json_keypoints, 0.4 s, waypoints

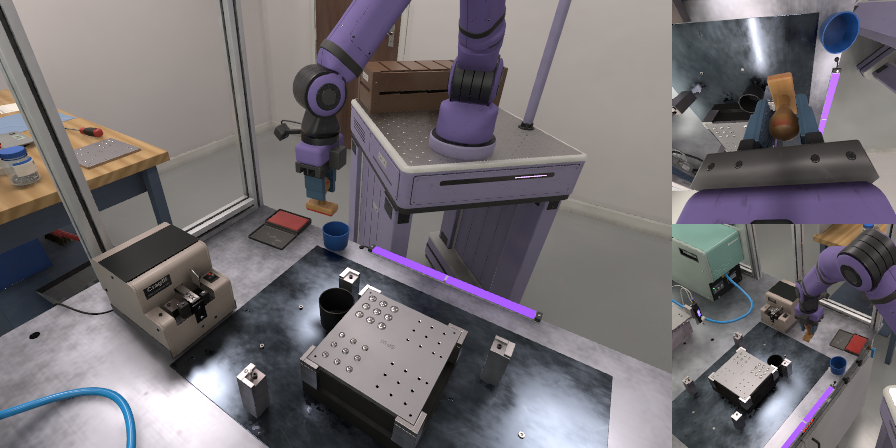R 558 -543 222, 0 0 -100, -79 62 0, 30. Camera 1199 -633 573, -81 15 -56, 18 98 1
{"arm": {"points": [558.0, -543.8, 342.0, 577.6, -558.8, 221.9, 538.2, -528.0, 222.0]}}

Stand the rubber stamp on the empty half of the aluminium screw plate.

{"arm": {"points": [711.5, -494.5, 347.3, 728.3, -507.2, 227.3, 695.1, -481.3, 227.3]}}
